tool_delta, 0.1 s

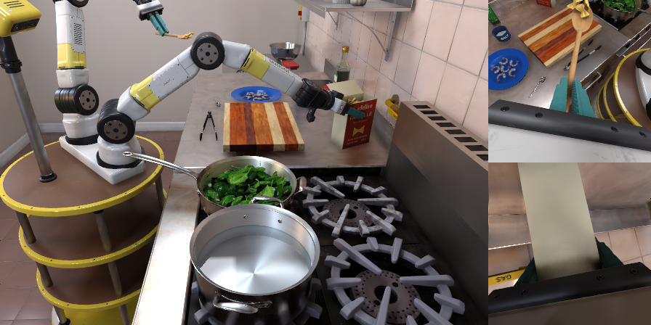R 416 491 1251, 80 43 42, -46 0 89, 70. L -360 267 1653, 55 71 -44, -75 18 -64, 11. Camera 624, 0 50 87, 100 0 0

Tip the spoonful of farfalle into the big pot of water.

R501500501500500500540 L500500500500500500489
